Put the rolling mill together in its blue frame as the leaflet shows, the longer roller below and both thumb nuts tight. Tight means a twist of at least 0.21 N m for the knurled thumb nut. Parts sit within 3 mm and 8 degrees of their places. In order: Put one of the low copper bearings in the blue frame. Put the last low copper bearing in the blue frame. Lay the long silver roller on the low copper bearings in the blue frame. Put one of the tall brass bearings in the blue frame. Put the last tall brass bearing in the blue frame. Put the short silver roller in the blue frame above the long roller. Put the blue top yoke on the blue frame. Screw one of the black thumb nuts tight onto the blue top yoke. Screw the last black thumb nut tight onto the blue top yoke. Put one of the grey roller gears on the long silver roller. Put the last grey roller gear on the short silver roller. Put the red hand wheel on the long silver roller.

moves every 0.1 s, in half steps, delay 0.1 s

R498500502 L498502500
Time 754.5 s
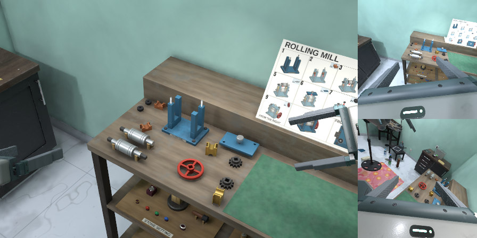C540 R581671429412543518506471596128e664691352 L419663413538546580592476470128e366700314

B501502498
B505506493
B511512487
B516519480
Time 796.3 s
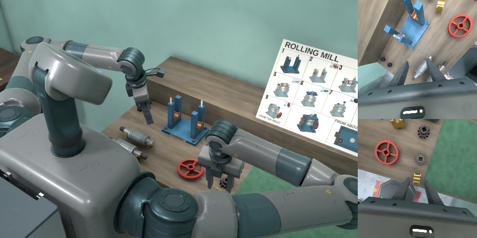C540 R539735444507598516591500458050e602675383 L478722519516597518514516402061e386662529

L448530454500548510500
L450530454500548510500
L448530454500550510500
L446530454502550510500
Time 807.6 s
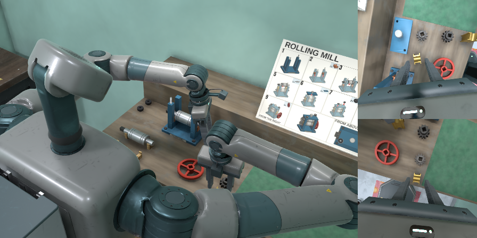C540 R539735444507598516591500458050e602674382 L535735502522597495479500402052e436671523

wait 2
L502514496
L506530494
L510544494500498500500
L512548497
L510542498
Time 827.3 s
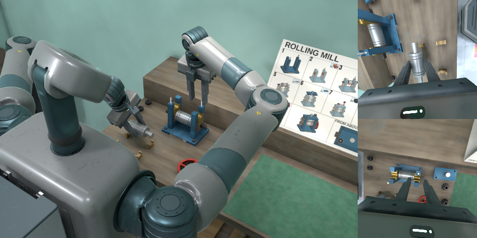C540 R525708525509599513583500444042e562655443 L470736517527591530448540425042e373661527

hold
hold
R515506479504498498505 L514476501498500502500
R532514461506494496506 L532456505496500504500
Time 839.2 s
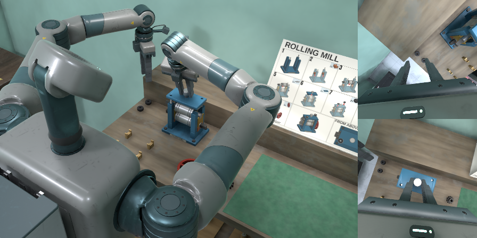C540 R515707533517593534590500457027e558654446 L474717577500600500534500406052e401648530

R500518496
hold
hold
hold
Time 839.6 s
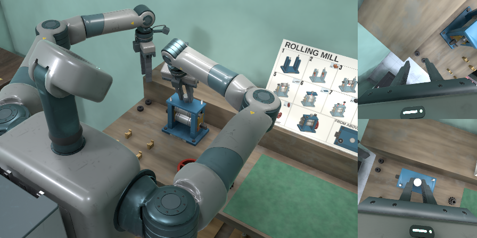C540 R515712533517593534590500457027e559657445 L474717577500600500534500406052e401648530

hold
R500500496500500500516 L493510488500492500500
R500496496 L487522477500482500500
R500480496 L481540471500470500500
R498466496 L481554469500462500500
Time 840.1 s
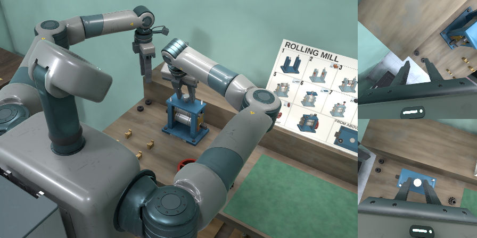C540 R515712533516592534590500457043e559657445 L474718576500600500537500407052e399648530

R500456496 L487568479500456500500
R500456496 L496574490500456500500
R500468496 L506578504500456500500
R500482496 L513576517500458500500
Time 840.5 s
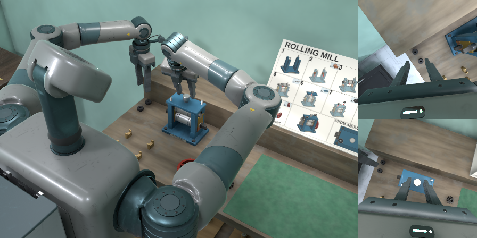C540 R515706533517593534590500457043e558654446 L471729573500600500558500418052e396653530

L517564523500464500500
L517548521500472500500
L511528515
L506512504502492500500
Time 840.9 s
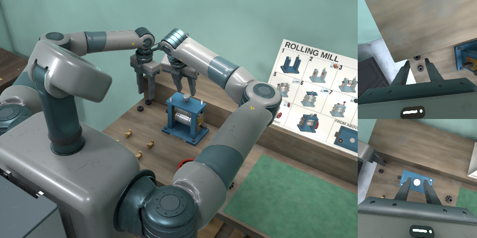C540 R515703533517593534590500457043e558652446 L473739576500600499573500431052e401659530

hold
hold
hold
L500498498
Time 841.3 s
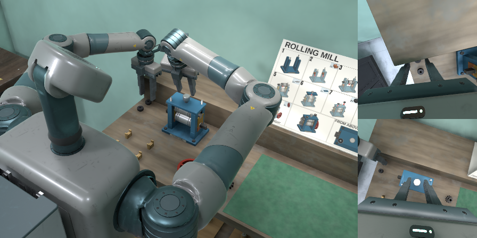C540 R515703533517593534590500457043e558652446 L474742577500600500576500435052e403660530

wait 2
L502518496
L502540494
L502550494500502500500
L500544494
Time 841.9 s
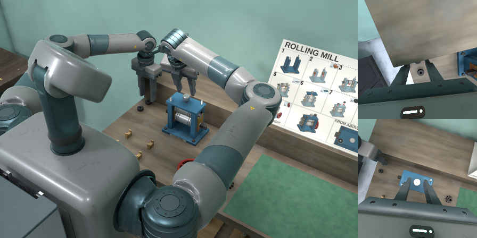C540 R515703533517593534590500457043e558652446 L474745577500600500576500435052e403662530

L500528494
hold
hold
hold
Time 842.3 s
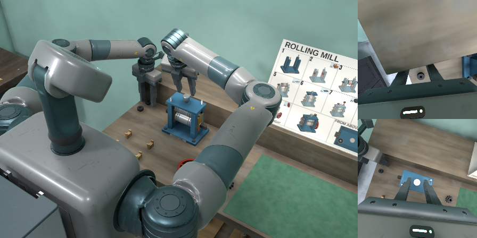C540 R515704533517593534590500457043e558652446 L475751577500600500576500435052e404665530

L500478496e516490499
L498460496
L498448498
L498454496
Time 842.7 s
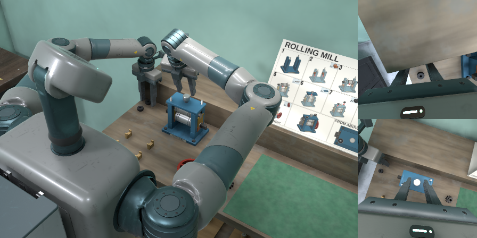C540 R515704533517593534590500457043e558653446 L475749577500600500576500435052e403663530

L500468498
hold
hold
hold
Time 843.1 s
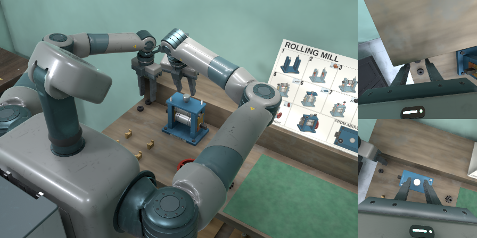C540 R515703533517593534590500457043e558653446 L474743577500600500576500435052e403660530

hold
L500520496
L500540498
L500552498
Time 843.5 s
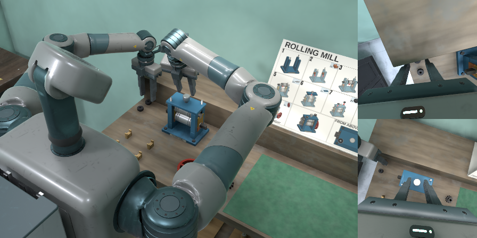C540 R515703533517593534590500457043e558653446 L475744577500600500576500435052e403660530

L498546498
L498528496
hold
hold
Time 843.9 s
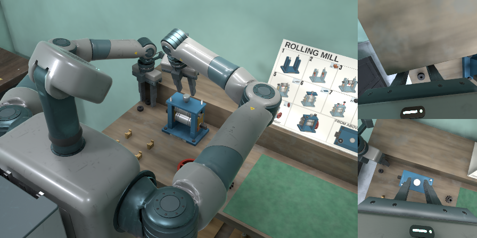C540 R515704533517593534590500457043e558653446 L475751578500600500576500435052e404664530

hold
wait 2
L500480496
L502460496
L502446498
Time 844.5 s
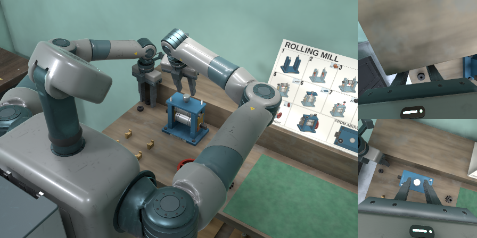C540 R515703533517593534590500457043e558653446 L474751577500600500576500435052e404664530

L502450496
L500466496
L500482496500498500500
hold
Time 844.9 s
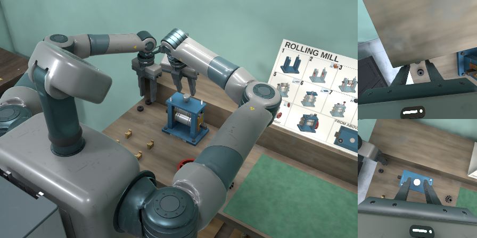C540 R515703533517593534590500457043e558653446 L475744577500600500576500435052e403660530

hold
hold
L500520496
L498540496
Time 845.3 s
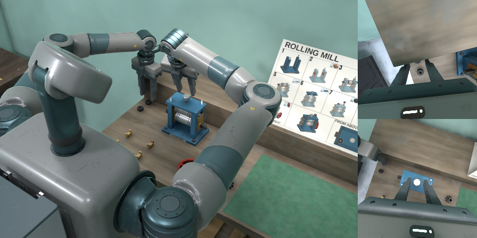C540 R515703533517593534590500457043e558653446 L475742578500600500576500435052e403660530

L498550496
L500544496
L500526496
hold
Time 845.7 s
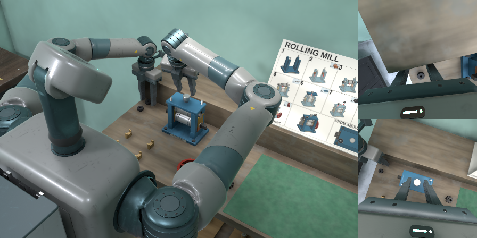C540 R515704533517593534590500457043e558653446 L475750578500600500576500435052e404664530

hold
L500500496
hold
hold
hold
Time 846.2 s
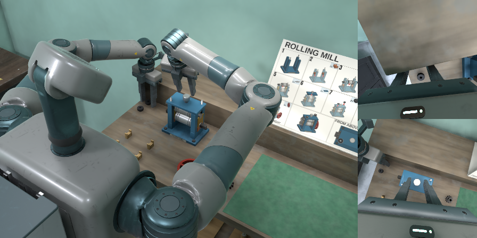C540 R515703533517593534590500457043e558653446 L475751577500600500576500435052e404665530

L500478496
L500460496
L500448496
L500452494500502500500
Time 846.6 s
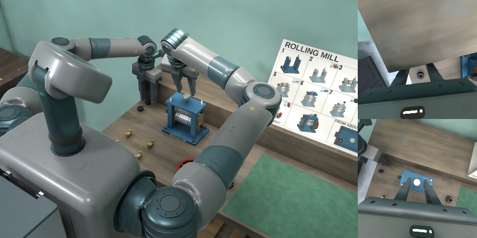C540 R515704533517593534590500457043e558653446 L475747577500600500576500435052e404664530

L500466494
hold
hold
hold
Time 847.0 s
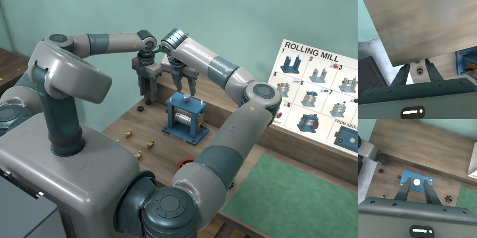C540 R515703533517593534590500457043e558653446 L475742577500600500576500435052e403660530

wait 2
L498518498
L496538498
L496550498
L496544498
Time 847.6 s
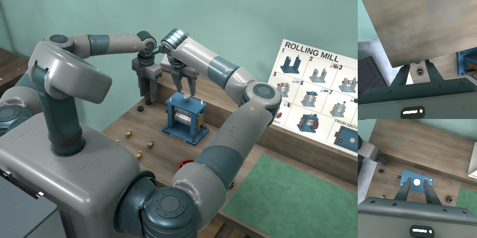C540 R515703533517593534590500457043e558653446 L475745577500600500576500435052e403662530

L498528496
hold
hold
hold
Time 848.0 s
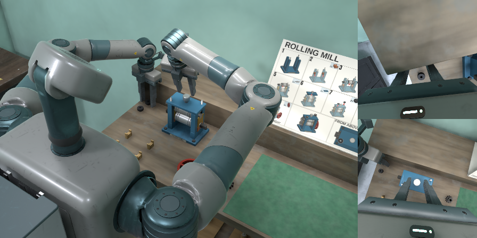C540 R515703533517593534590500457043e558653446 L474751577500600500576500435052e404665530

hold
L500478498
L500460498
L502446498
L500452496
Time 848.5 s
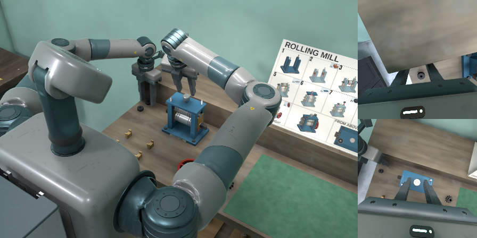C540 R515704533517593534590500457043e558653446 L474748578500600500576500435052e403664530

L500466498
L500482498
hold
hold
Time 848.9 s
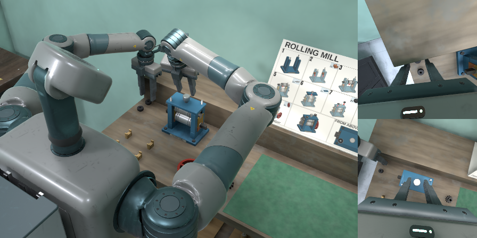C540 R515703533517593534590500457043e558653446 L475742578500600500576500435052e403661530

L500520496
L502540494
L502552494
L500544494502500500500
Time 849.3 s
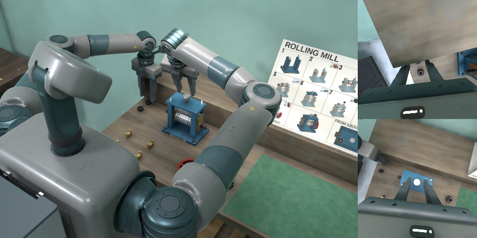C540 R515703533517593534590500457043e558653446 L475744578500600500576500435052e403662530

L500526494
L498512494
Le522506499
hold
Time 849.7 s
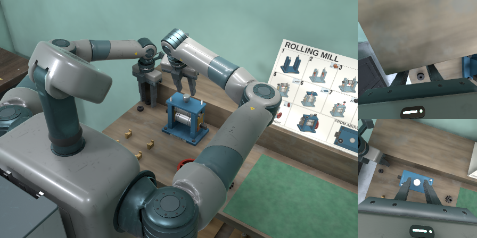C540 R515703533517593534590500457043e558653446 L475751577500600500576500435052e404665530

hold
hold
L500478498
L500458498
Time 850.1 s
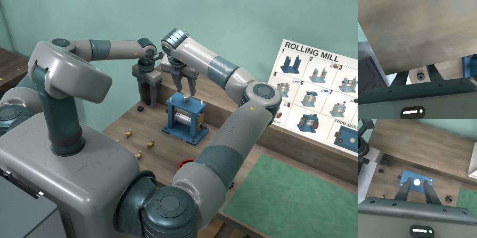C540 R515703533517593534590500457043e558653446 L475751577500600500576500435052e404665530

L500446498
L498450496
L498466496
L498482496
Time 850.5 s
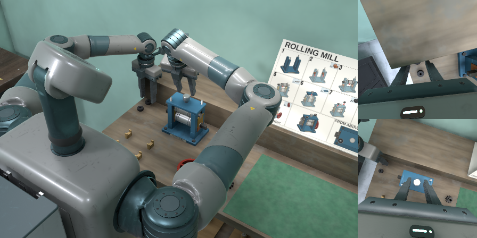C540 R515703533517593534590500457043e558653446 L475744577500600500576500435052e403661530

hold
hold
hold
L498520498
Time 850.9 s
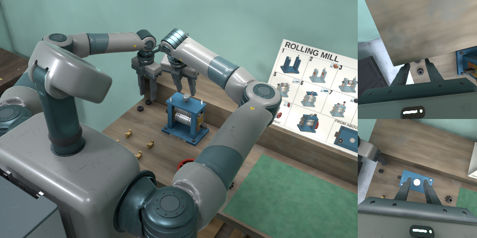C540 R515704533517593534590500457043e558653446 L475742577500600500576500435052e403660530

L498542498500498500500
L498554498
L500546496
L500528496500500500500
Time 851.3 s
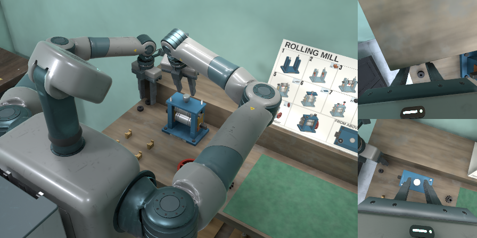C540 R515704533517593534590500457043e558653446 L474748578500600500576500435052e403663530

hold
hold
hold
hold
L500478496
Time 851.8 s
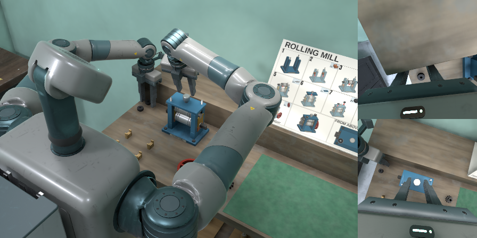C540 R515703533517593534590500457043e558653446 L474751577500600500576500435052e404665530

L500458498
L500446498
L500452498
L500468496
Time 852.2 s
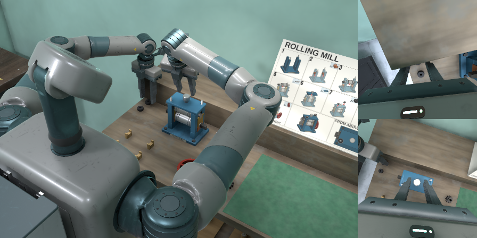C540 R515703533517593534590500457043e558653446 L475745578500600500576500435052e403662530

hold
hold
hold
L500518496500502500500
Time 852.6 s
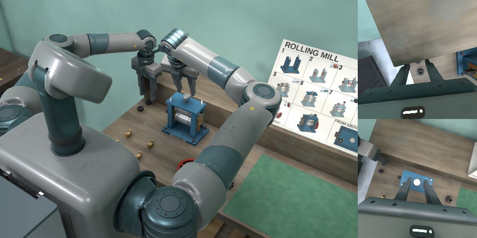C540 R515703533517593534590500457043e558653446 L475742578500600500576500435052e403661530

L500538496
L500548496
L500542496
L500526496
